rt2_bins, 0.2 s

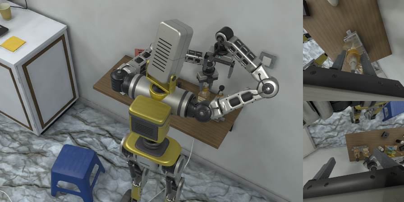R 232 -205 516, 0 0 -100, 0 100 0, 110. L 432 -118 188, 0 0 -100, 67 -75 0, 44. Base. Camera -1051 -462 1660, 62 29 -73, 44 -90 2

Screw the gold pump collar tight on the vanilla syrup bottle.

0 128 128 128 128 128 128 0 128 128 128 128 128 213 153 128 128 128
